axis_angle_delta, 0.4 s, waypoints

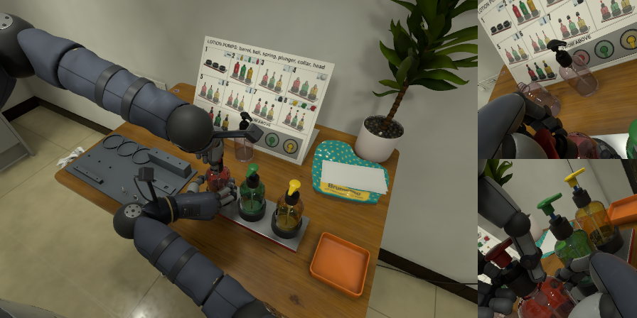R 506 15 83, 94 4 -34, 4 -100 0, 53, tips 16 12 125, 24 80 126, 6 80 125, -10 43 56, -22 42 51. L 510 17 143, 0 -1 -100, -94 -34 0, 21, tips 15 -28 124, 22 -65 126, 4 -63 125, -13 -57 121, -28 -60 109. Base. Camera 136 -197 604, 64 27 -72, 37 -93 -1

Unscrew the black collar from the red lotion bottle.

right position: 0.0 0.1 0.0; gripper: 3.8; thumb: 0.4 4.4 -1.3; index: -0.2 -2.3 -0.4; middle: -0.1 -2.3 -0.8; ring: 0.0 0.0 0.0; little: 0.0 0.0 0.0
left position: -0.1 0.0 0.5; rotation: 0.02 0.01 1.00 24.8; gripper: 0.6; thumb: 0.5 -3.0 -1.1; index: -0.2 1.9 -0.7; middle: 0.0 0.9 -0.3; ring: 0.0 -0.1 0.0; little: 0.0 0.0 0.0
base: 0.0 0.0 0.0
